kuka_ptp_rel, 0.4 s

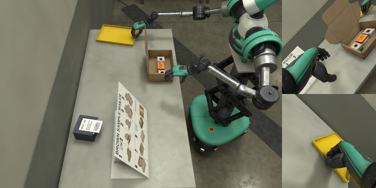R joints 60 29 -37 39 63 -37 -23, 735 -334 22, 25 5 -97, 95 19 25, 0, tips 18 42 123, 21 56 127, 3 50 124, -12 47 120, -28 49 110. L joints 35 79 -28 124 66 -53 24, 489 261 175, 18 -7 -98, -92 34 -19, 69, tips 14 -5 124, 21 -89 125, 4 -89 125, -12 -90 122, -28 -91 108. Torso joints 292. Base. Camera 678 1224 1208, 1 -63 -77, -100 -1 0

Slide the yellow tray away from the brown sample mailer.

R: PTP_REL {A1 0.42, A2 -0.48, A3 1.57, A4 -1.95, A5 4.14, A6 -1.11, A7 -7.02}
R: SET_thumb({thumb_x -0.6, thumb_y -1.1, thumb_z 0.7})
R: SET_middle({middle_x 0.2, middle_y 1.2, middle_z 1.3})
R: SET_ring({ring_x 0.5, ring_y -1.0, ring_z -0.5})
L: GRIP(69.7)
